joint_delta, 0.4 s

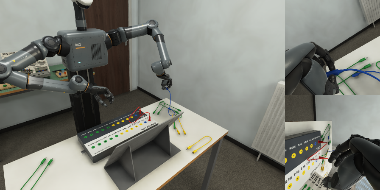R joints 37 74 -87 139 -11 -19 0, 379 -22 223, 70 25 -67, -34 94 0, 35, tips 16 21 124, 26 72 124, 6 72 124, -13 40 67. L joints 89 89 -117 106 -112 79 -43, 430 444 203, 0 0 -100, 13 -99 0, 1, tips 18 -33 107, 25 -56 108, 6 -45 65, -13 -42 58. Torso joints 792. Base. Camera 1216 -447 763, -68 57 -46, 63 77 2

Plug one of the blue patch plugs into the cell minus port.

R500500500500500500500501t500500500i500500500m500500500r500500500 L522492523460528525453499t501497499i500504498m500500500r500500500 B500500500
